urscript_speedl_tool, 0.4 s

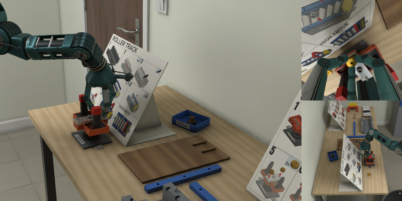R -153 550 1242, 0 100 0, -60 0 -80, 20, tips 0 -18 152, 15 9 152, -16 9 152. Base. Camera 646, 0 38 92, 100 -1 0

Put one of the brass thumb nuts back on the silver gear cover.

speedl(in_tool([0.000, 0.002, 0.003, -0.02, 0.00, -0.53]), a=5)
rq_move(211)
set_thumb([0.000, -0.024, 0.008])
set_index([0.028, 0.014, 0.010])
set_middle([-0.024, 0.016, 0.011])
set_base([0.000, 0.000, 0.000])
